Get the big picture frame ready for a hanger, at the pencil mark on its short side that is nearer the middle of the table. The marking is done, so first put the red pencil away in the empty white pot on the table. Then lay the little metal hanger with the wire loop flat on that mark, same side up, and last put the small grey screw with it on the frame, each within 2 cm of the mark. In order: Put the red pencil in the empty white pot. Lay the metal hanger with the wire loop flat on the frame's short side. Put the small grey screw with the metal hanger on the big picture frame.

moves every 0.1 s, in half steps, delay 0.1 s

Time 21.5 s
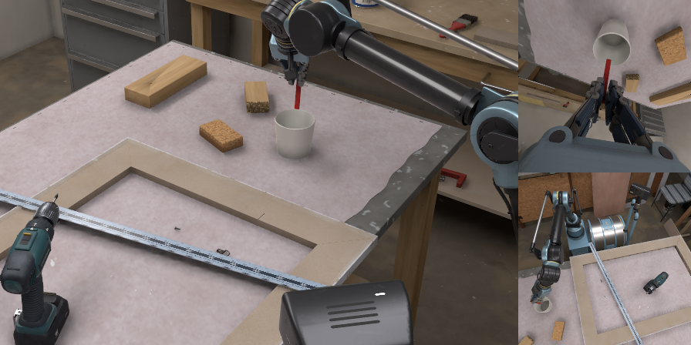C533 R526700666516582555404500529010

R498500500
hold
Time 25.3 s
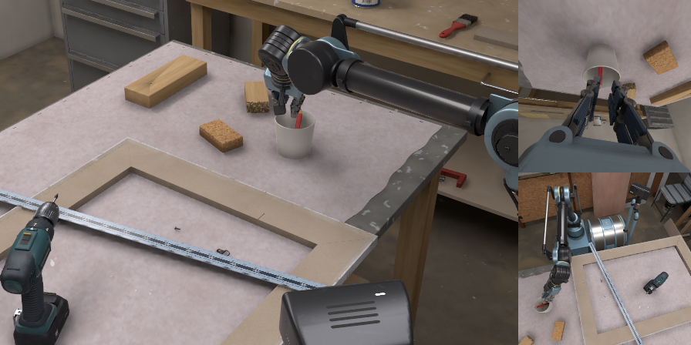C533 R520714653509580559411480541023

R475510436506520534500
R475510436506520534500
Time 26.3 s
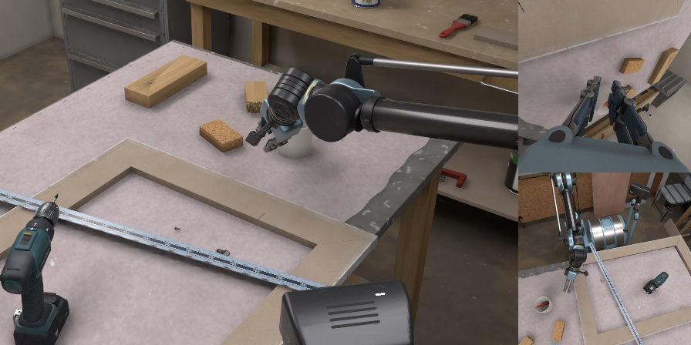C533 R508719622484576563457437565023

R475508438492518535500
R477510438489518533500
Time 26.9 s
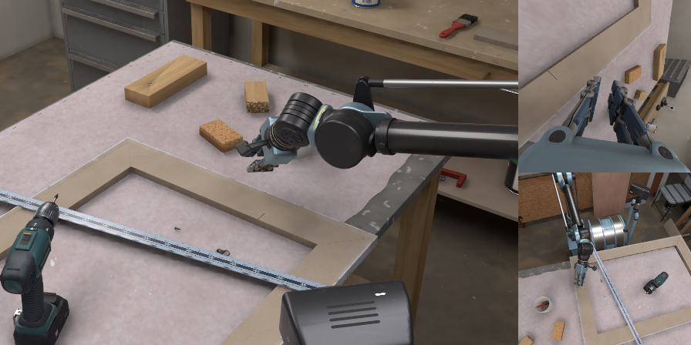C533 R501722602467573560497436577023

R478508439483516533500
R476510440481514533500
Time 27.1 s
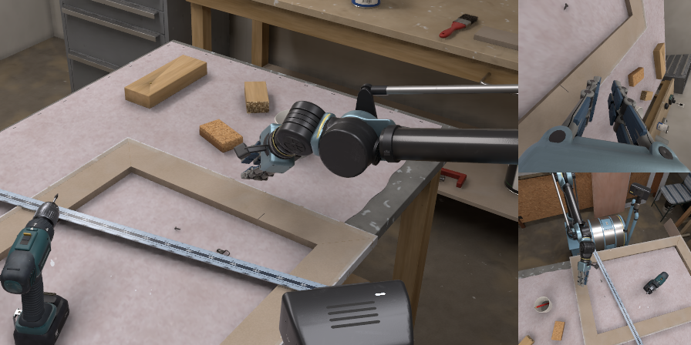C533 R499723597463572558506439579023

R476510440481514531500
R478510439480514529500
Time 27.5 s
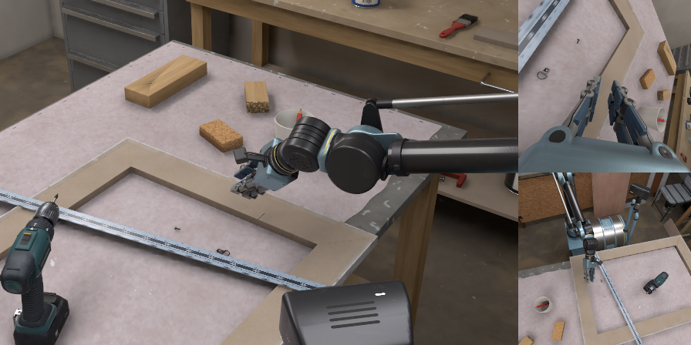C533 R494725584452571552529456585023

R476512440476514528500
R476514442475514526500
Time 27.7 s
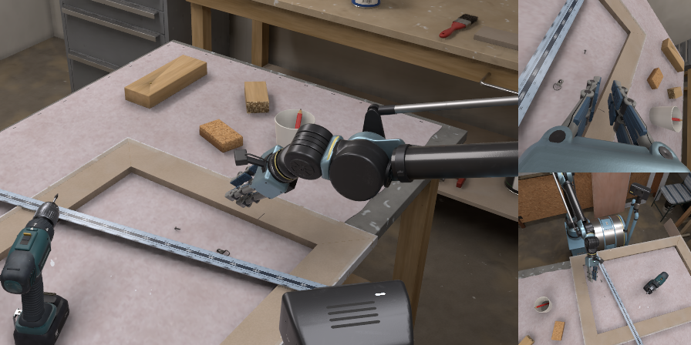C533 R492726579449570550536464586023

R473520447473514527500
R472528451473512525500
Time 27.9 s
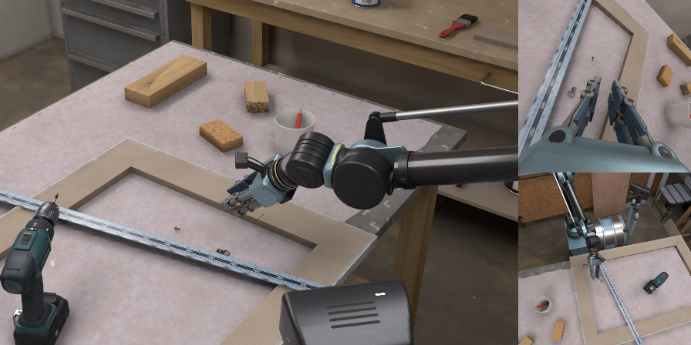C533 R490728574445569547543475587023

R471536464476510522500
R472540476479508517500
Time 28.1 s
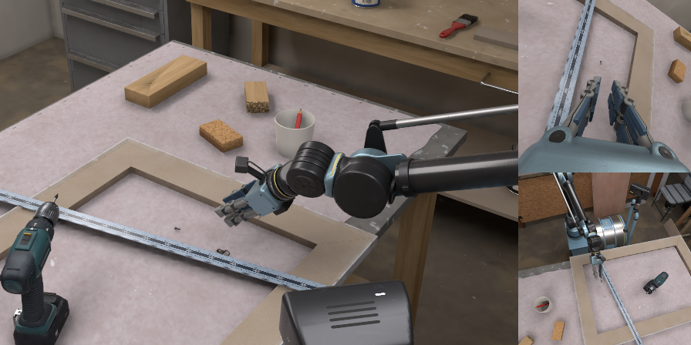C533 R487731569441568543549488587023

R479540489484506512500
R485534497491504506500
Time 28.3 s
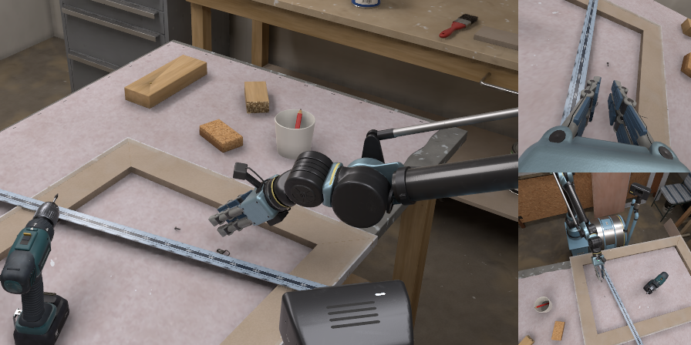C533 R485735568438567540552496586023

R490522500495502503500
R494512501
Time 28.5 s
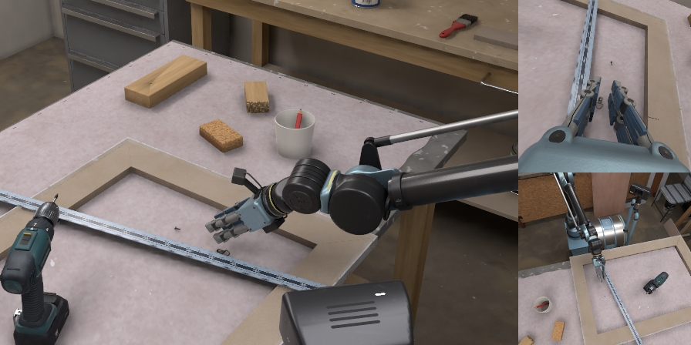C533 R483739568437567539553500585023

hold
R498502499
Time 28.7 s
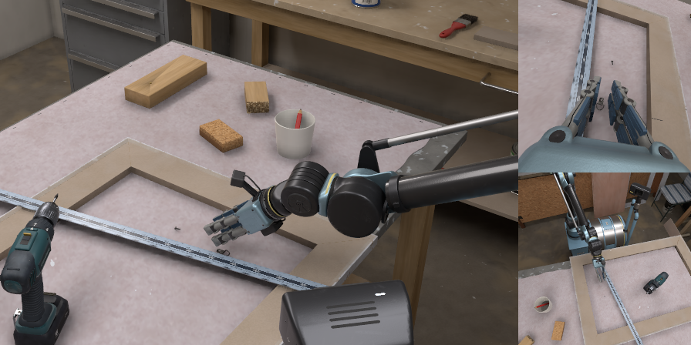C533 R483739568437567539553500585023

hold
hold
hold
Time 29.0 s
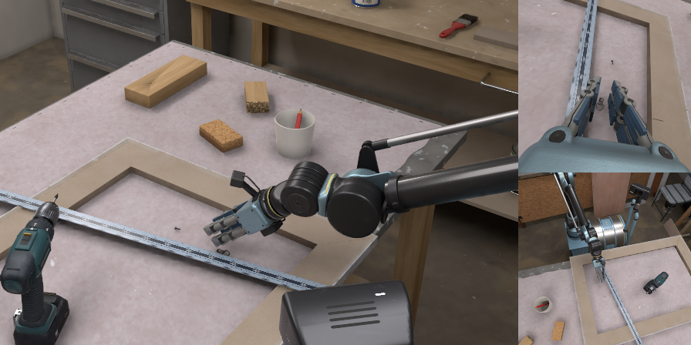C533 R483740568437567539553500585023

R499510496
R500520498
R500526498
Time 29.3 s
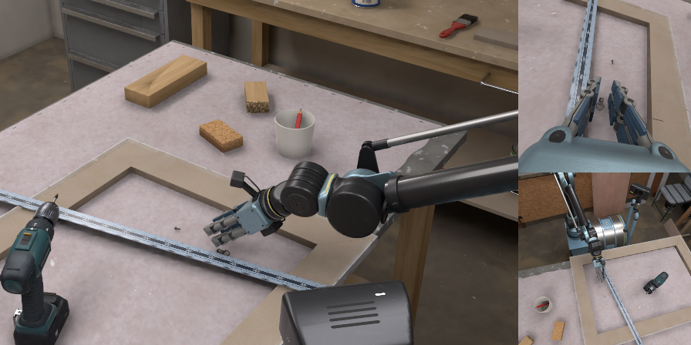C533 R483742568437567539553500585023

R500526498
R501522496
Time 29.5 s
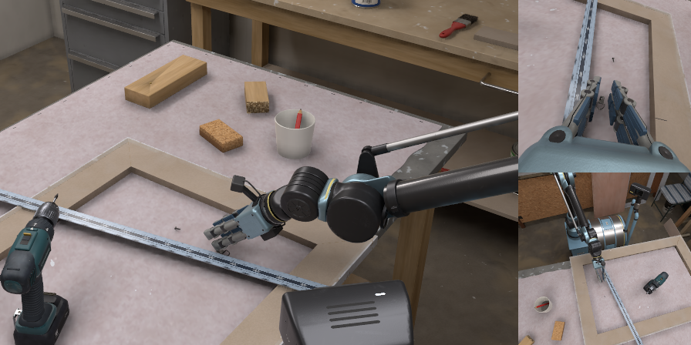C533 R483744568437567539553500585023

R500518498
R500512498
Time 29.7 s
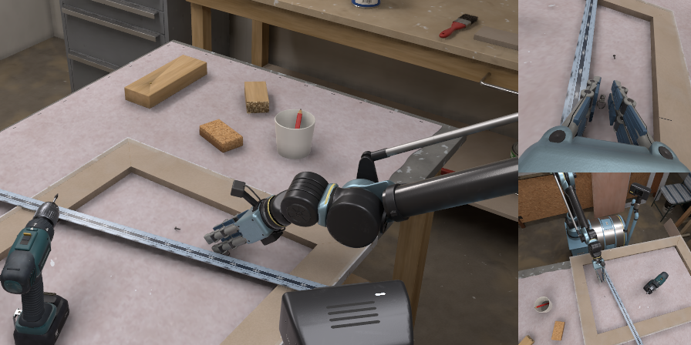C533 R483746568437567539553500585023

R498508499
hold
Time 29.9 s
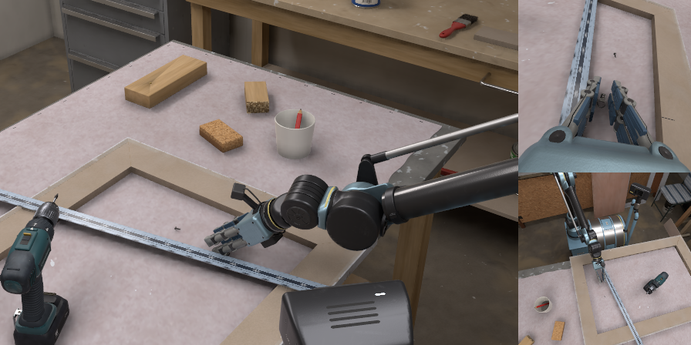C533 R483747568437567539553500585023

R498502499
hold
R498504499
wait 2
R500502498
R501500496
R501502496
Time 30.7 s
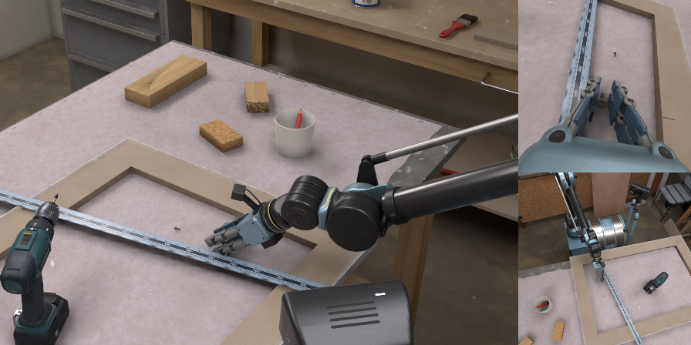C533 R483747568437567539553500585023

R501504496500500498490
R500504498500500498490
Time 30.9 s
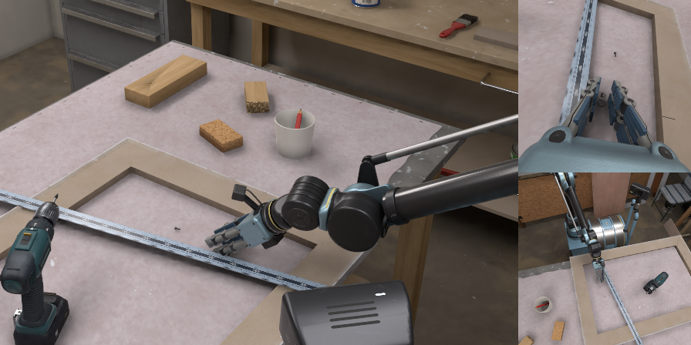C533 R484747568437567539553500585020

R500504498500500498490
hold
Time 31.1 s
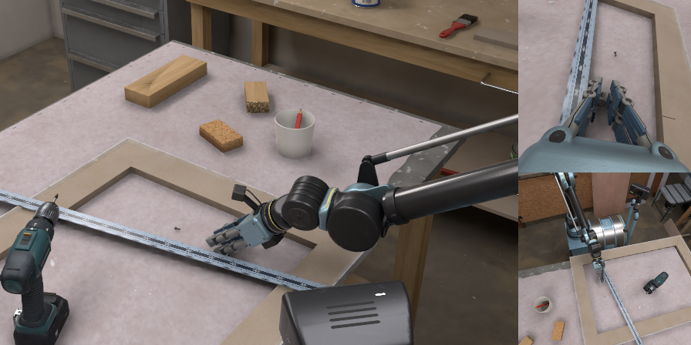C533 R484747568437567539553500585017

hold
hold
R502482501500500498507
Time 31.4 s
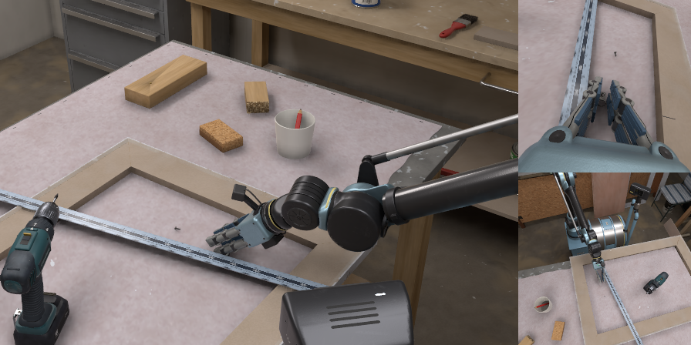C533 R484747568437567539553500585017

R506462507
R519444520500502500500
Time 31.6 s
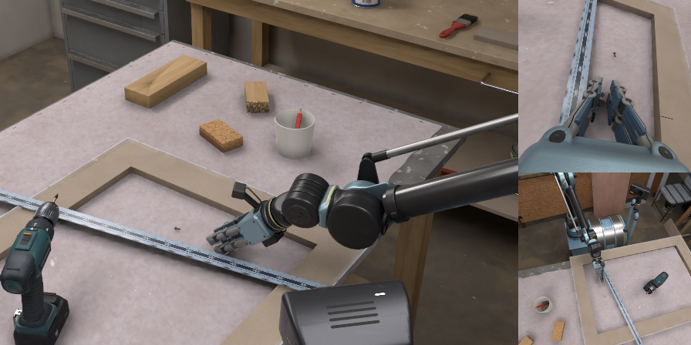C533 R485742569438568538553500585018

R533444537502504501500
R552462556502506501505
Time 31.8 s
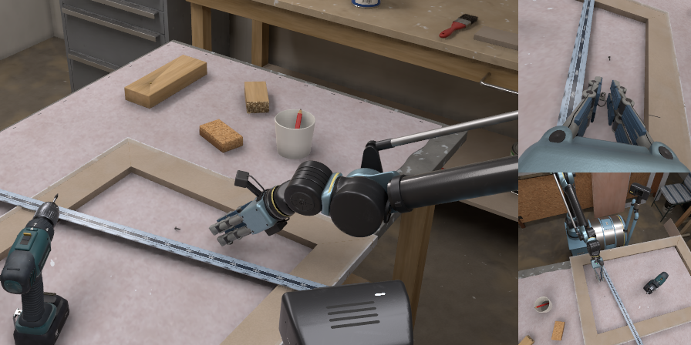C533 R488738572438568539554500584018

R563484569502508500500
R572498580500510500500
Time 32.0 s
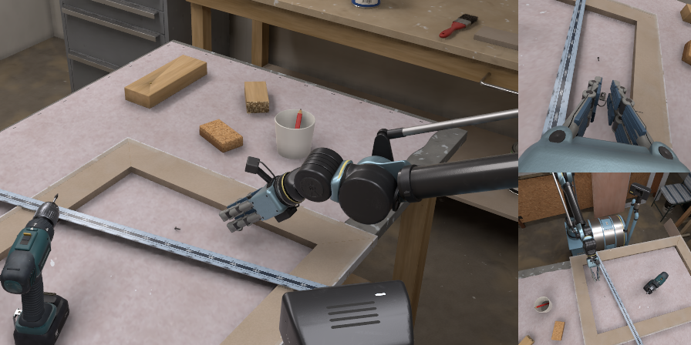C533 R494736579439567541555500583018

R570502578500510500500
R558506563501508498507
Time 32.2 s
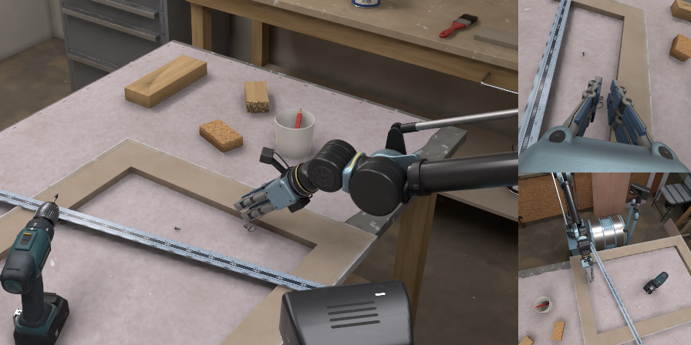C533 R501736588440567542558501582018

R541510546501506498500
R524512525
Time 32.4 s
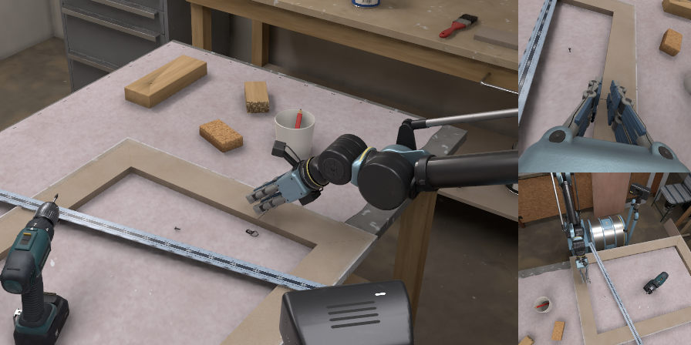C533 R507737594441568544560500580015

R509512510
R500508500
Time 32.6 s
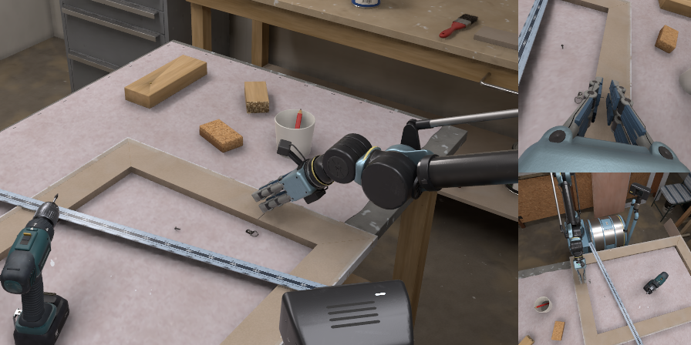C533 R508738594441568544560500580015

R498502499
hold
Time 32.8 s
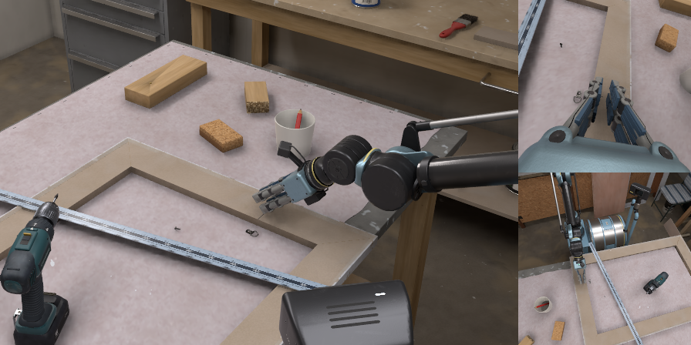C533 R508739595441568544560500580015

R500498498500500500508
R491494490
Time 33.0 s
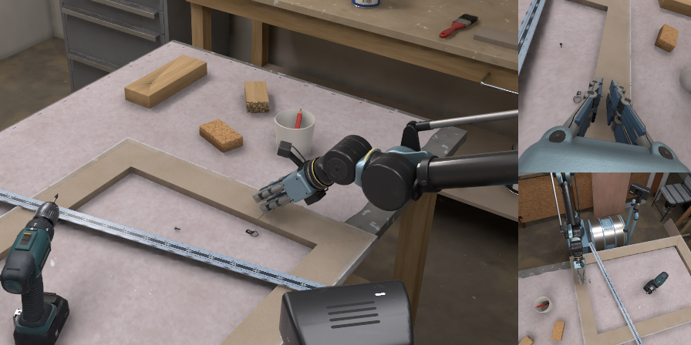C533 R508739595441568544560500580018

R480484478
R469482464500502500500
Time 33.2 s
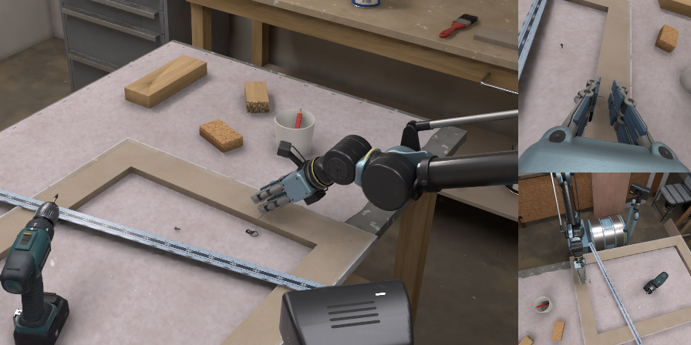C533 R505737592441568544560500580023

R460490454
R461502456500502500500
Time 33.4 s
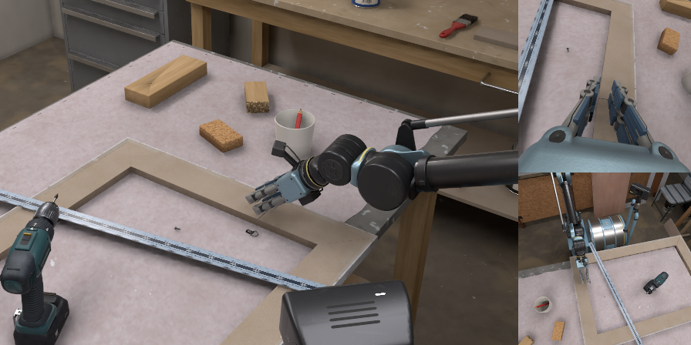C533 R501736587442568545561500579023

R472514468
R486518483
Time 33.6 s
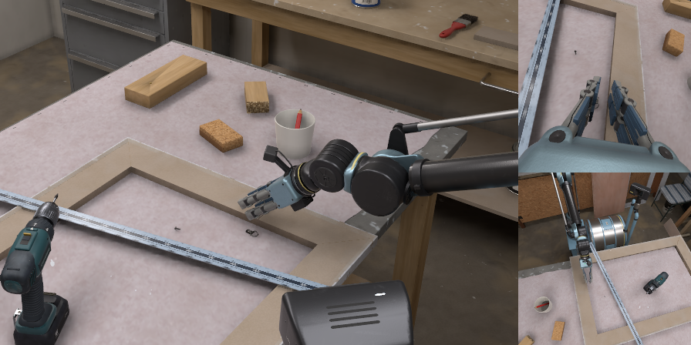C533 R499737585442568545561500579023

R494514491
R497508497
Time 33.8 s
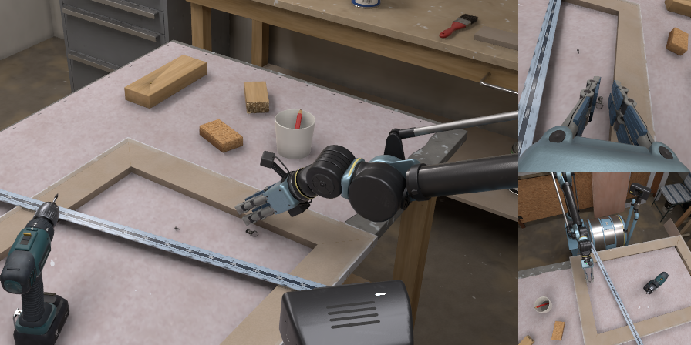C533 R499739584442568545561500579023

hold
hold
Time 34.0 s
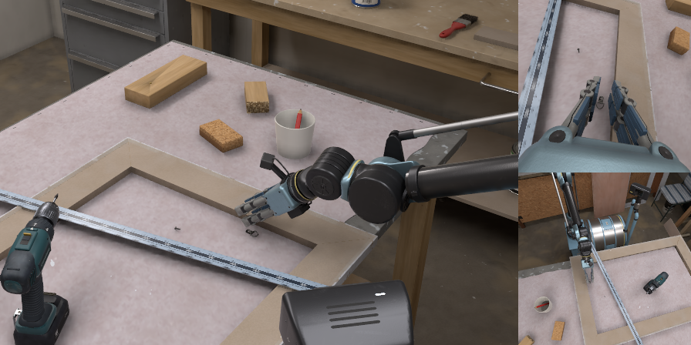C533 R499740584442568545561500579023

hold
R499508496
R501518496
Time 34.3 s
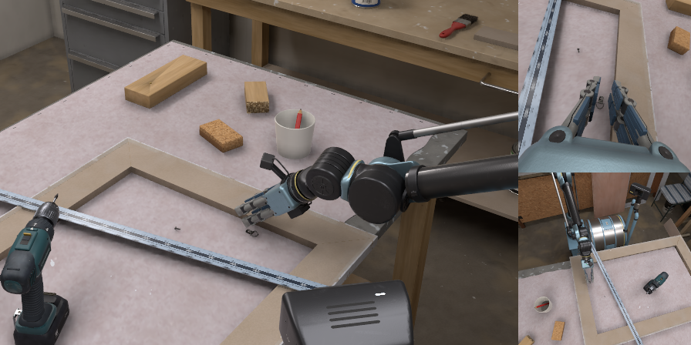C533 R499740584442568545561500579023

R501526498
R501526498
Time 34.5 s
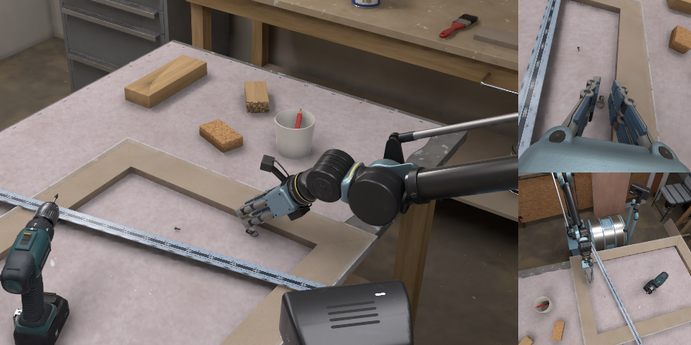C533 R499743584442568545561500579023

R500524498
R499518496
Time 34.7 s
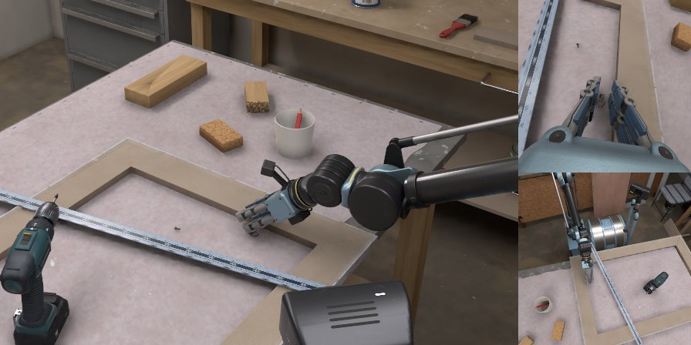C533 R499745584441567545561500579023

R498512499500502498500
R500506498
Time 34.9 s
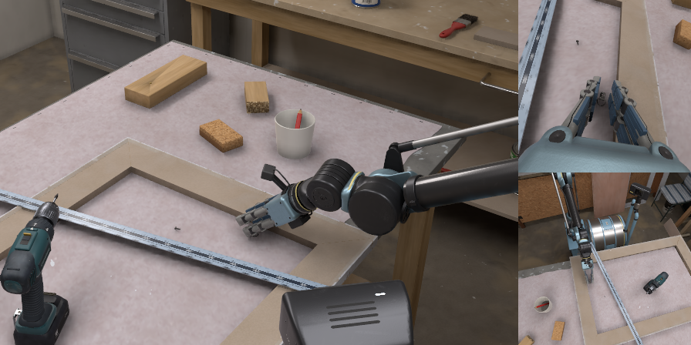C533 R499747584442568545561500579023

R498504499
hold
